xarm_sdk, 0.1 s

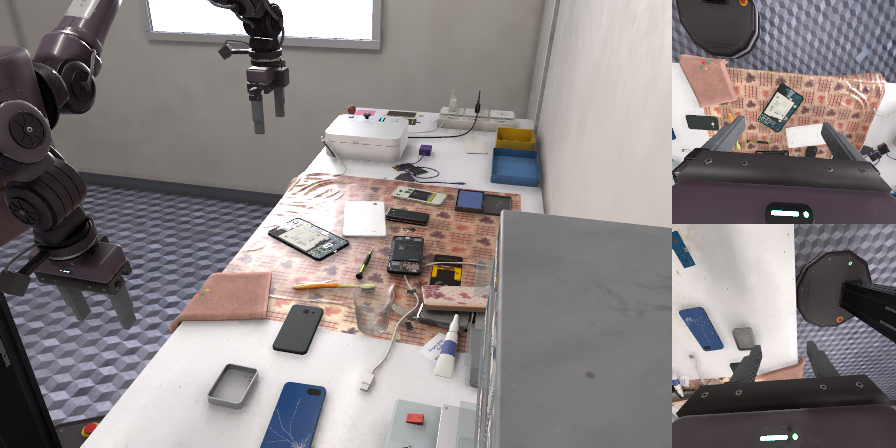R 352 -100 196, 0 17 -99, -100 0 0, 64. L 374 487 290, 0 0 -100, 0 100 0, 110. Camera 831 -590 670, -24 84 -49, 96 27 -1
right.set_servo_cartesian([352.1, -100.5, 195.5, 179.8, 9.9, -89.9])
right.set_gripper_position(495)
left.set_servo_cartesian([373.7, 487.4, 290.4, -179.9, -0.1, -180.0])
left.set_gripper_position(850)

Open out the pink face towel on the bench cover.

right.set_servo_cartesian([352.2, -100.3, 195.6, 179.8, 9.9, -89.9])
left.set_servo_cartesian([372.8, 488.3, 289.3, -179.9, -0.2, -180.5])
